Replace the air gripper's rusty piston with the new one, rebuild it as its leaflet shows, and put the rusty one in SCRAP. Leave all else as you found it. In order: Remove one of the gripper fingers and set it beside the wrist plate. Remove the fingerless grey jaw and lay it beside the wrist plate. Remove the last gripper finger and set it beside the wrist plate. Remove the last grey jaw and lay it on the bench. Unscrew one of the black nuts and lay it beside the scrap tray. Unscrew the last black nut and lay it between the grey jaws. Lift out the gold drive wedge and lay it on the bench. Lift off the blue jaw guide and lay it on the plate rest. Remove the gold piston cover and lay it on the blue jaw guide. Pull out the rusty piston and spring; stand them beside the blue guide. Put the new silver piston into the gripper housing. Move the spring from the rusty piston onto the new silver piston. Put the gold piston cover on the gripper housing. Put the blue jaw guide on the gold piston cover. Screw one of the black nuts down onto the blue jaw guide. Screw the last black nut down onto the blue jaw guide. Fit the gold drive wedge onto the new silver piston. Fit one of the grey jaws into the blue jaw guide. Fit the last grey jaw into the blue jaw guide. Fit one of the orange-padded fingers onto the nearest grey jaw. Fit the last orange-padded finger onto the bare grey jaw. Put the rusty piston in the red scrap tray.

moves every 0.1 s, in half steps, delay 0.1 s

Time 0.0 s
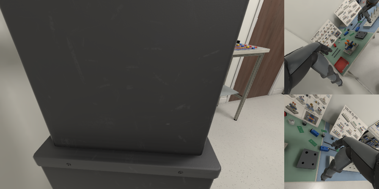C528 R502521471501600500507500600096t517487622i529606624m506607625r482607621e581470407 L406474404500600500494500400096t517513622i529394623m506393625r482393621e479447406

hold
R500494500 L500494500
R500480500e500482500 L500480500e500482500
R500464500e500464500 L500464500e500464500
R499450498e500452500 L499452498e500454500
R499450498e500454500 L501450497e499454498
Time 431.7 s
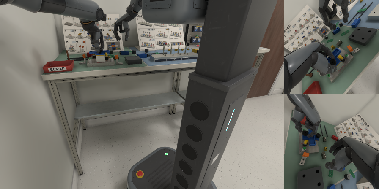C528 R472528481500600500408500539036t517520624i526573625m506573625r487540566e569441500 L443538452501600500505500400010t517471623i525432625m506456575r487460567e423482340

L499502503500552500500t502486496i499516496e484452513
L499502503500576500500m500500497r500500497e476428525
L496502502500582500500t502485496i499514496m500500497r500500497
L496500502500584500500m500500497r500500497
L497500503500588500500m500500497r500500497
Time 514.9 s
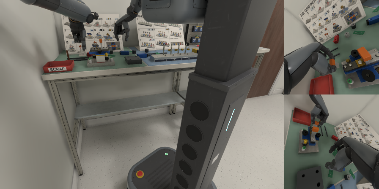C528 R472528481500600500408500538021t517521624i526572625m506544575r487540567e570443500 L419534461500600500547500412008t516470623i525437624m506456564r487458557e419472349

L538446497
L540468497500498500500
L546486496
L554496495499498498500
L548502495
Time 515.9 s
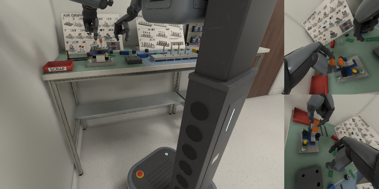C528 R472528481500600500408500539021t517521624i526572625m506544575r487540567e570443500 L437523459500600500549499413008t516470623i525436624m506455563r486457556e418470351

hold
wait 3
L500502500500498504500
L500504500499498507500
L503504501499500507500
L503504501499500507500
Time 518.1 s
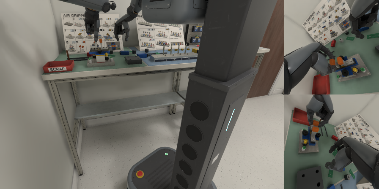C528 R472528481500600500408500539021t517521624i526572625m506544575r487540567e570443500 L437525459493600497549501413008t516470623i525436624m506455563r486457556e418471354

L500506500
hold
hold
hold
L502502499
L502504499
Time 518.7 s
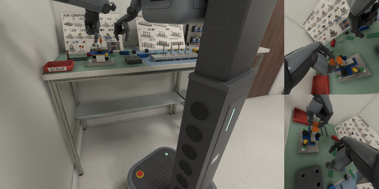C528 R472528481500600500408500538021t517521624i526572625m506544575r487540567e570443500 L437526459493600497549501413008t516470623i525436624m506455563r486457556e419472354

L500506500
L500506500
L500506500
L500506500
hold
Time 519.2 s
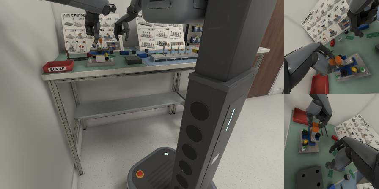C528 R472528481500600500408500538021t517521624i526572625m506544575r487540567e570443500 L438528459493600498549501413008t516470623i525437624m506455563r486457556e419473354

hold
hold
L500504500
L500506500
hold
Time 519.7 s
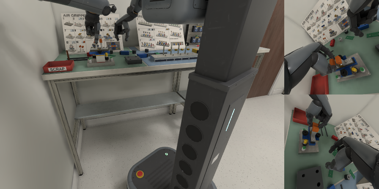C528 R472528481500600500408500538021t517521624i526572625m506544575r487540567e570443500 L438528459493600498549501413008t516470623i525437624m506455563r486457556e419473354

L499504498500500500500
hold
hold
Lt503490498i499511497
Lt501496499i500504499
Lt500501500i500499500
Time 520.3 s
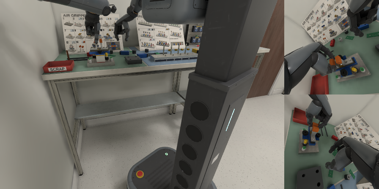C528 R472528481500600500408500538021t517521624i526572625m506544575r487540567e570443500 L438528459493600498549502413009t516471623i525436625m506455563r486457556e419473354

Lt500501500i500499500
Lt500502500i500498500
Lt500502500i500498500
Lt500506500i500494500m500500502r500501502
Lt501508500i501493500m500501505r500501505
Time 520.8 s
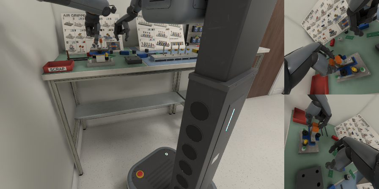C528 R472528481500600500408500538021t517521624i526572625m506544575r487540567e570443500 L437528459493600498549501413013t516474623i525433625m506455563r486457556e419473354

Lm500502507r500501505
Li500497500m500501508r500501505
Lm500500506r500501505
L500500500i500499500r500501505
Lm500500502
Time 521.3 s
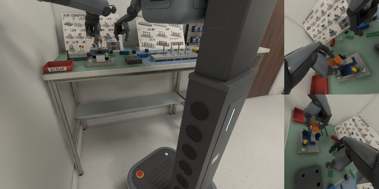C528 R472528481500600500408500539021t517521624i526572625m506544575r487540567e570443500 L437528459493600498549501413023t517481623i526426625m506456574r487459565e419473354

Lm500500501
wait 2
Lt500501501i500498501m500500501
Lt500508502i501490502m500499512
Lt500519501i502481501m500485534
Lt500526499i503474499m500462546
Lt500524497m500442536
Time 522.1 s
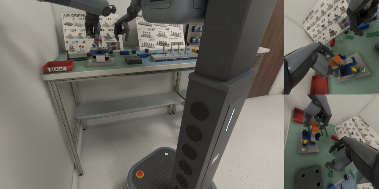C528 R472528481500600500408500539021t517521624i526572625m506544575r487540567e570443500 L437528459493600498549501413037t517489625i527416627m506455589r487459566e419473354

Li501487497m500449518
Lm500471501
Lm500489499
hold
L494500500t500495501i499506501m500507500
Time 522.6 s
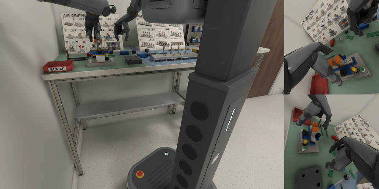C528 R472528481500600500408500538021t517521624i526572625m506544575r487540567e570443500 L437528459493600498549501413096t517513622i529394623m506393625r487459566e419473354

L480502504502500499500t500490502i499512502m500512500
L457506507t500488502i499512501m500512500
L430510509504502498500t500486501i499512500m500512500e499486487
L406514513506504500500t500489500i499510500m500512500e499484483
L385518515508504499500t500491500i499510500m500512500e500490485
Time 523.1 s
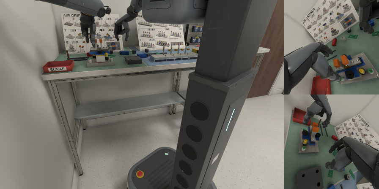C528 R472528481500600500408500539021t517521624i526572625m506544575r487540567e570443500 L426530461494600500548503412072t517498624i528410625m506409625r487459566e419471351

L381522517508502499500t500490500i499511500m500512500e500498496
L388522516508502499500t500490500i499510500m500512500
L402520515508502499500t500491500i499511500m500510500
L422516511506502500500t500491500i499506500m500505500
L442510507504502500500t500501500i500502500
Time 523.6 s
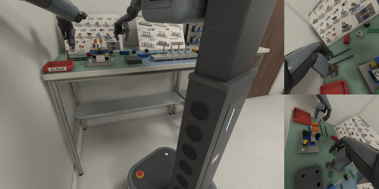C528 R472528481500600500408500539021t517521624i526572625m506544575r487540567e570442500 L398536466496600506546507411041t517484624i526426625m506427625r487459566e419471353

L461506505t500495499i500504499m500505499r500500499
L478504505503500501500i500502500m500501500r500501500
Lt500495499i500503499m500502499
Lt501490498i500505499m500504499r500500498
Lt500499500i500500499m500501500r500500501
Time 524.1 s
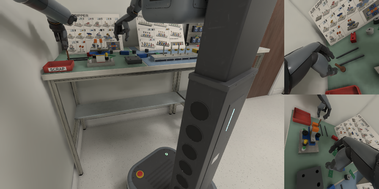C528 R472528481500600500408500538021t517521624i526572625m506544575r487540567e570442500 L390537467496600508545509411032t517478623i526430625m506430624r487460566e419472354

Li500498501m500498501r500500501
hold
hold
hold
L502510499
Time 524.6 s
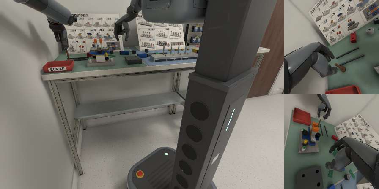C528 R472528481500600500408500538021t517521624i526572625m506544575r487540567e570442500 L390537467496600508545509411031t517477623i526429625m506429625r487460567e419472354

L502522499
L502532499
L500534500
L500528500
L500518500
